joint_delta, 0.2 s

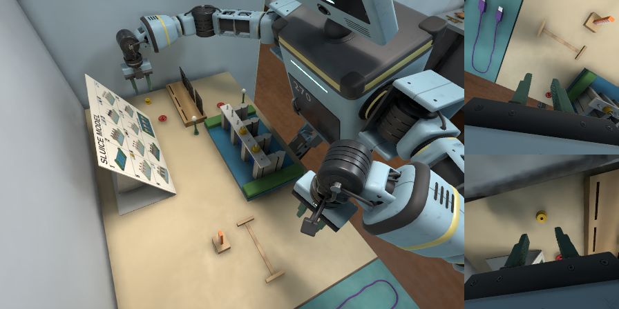R joints 105 55 -82 59 -94 86 -86, 582 -514 88, 0 1 -100, -100 1 0, 48. L joints 119 73 -76 129 102 -103 -108, 366 327 233, -1 0 -100, 26 -97 0, 36. Torso joints 420. Base. Camera 628 442 757, -28 -54 -79, -90 44 1

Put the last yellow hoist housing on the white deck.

R479493500473501477480500 L500501500500500500500500 B500500500
